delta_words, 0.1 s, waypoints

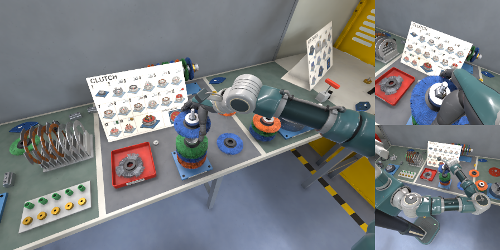R 11 441 391, -36 92 -15, -38 0 92, 96, tips 13 -22 118, 21 114 120, 4 112 121, -13 107 122, -29 105 102. Base. Head -3 49. Camera 689, 0 75 66, 100 0 0

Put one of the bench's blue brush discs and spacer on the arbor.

R left 1 down 19 near 1 tipaway 0t501508502i500486505m500497501r500496502l500500500 B500500500
